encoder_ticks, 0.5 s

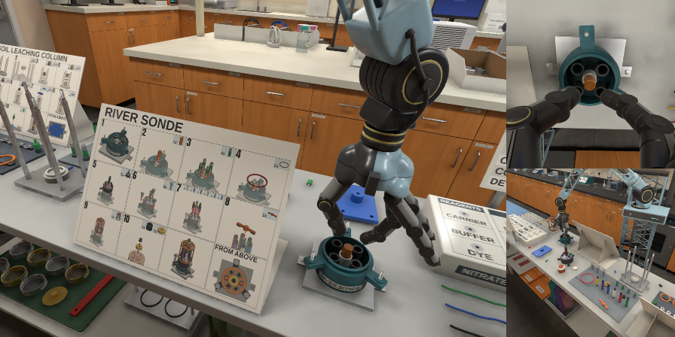R joints 48 47 -13 101 16 34 35, 424 -574 119, 0 -1 -100, -26 -97 1, 24, tips 0 -25 176, 30 122 159, 0 23 178, -30 122 159. Torso joints 605. Base. Camera 3 -413 480, 86 6 -51, 11 -99 6
2592,2583,1900,3193,2235,2433,2442,24,0,-25,176,30,122,159,0,23,178,-30,122,159,605,0,0,2048

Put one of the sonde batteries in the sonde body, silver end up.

2588,2581,1899,3178,2235,2455,2447,23,0,-25,176,30,124,158,0,22,179,-30,124,158,605,0,0,2048
